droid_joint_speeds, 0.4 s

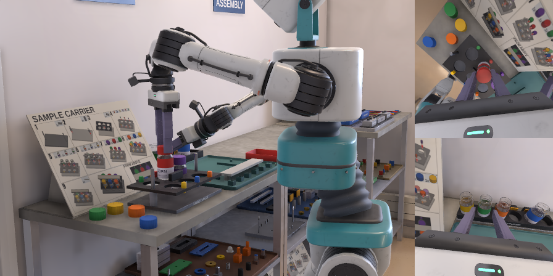R joints 76 61 -101 120 9 -70 98, 580 -317 79, 84 -22 -50, -25 -97 0, 51. L joints 107 2 -102 73 110 -85 109, 477 -35 151, 0 0 -100, 66 -75 -1, 42. Torso joints 358. Base. Camera -61 1422 446, 27 -95 -17, -96 -27 -2

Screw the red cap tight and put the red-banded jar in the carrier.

[0.00, 0.00, 0.00, 0.00, 0.00, 0.00, 0.00, 0.60, -0.01, 0.00, -0.01, 0.01, -0.01, 0.02, 0.01, 0.75, 0.000, 0.000, 0.000, 0.000]
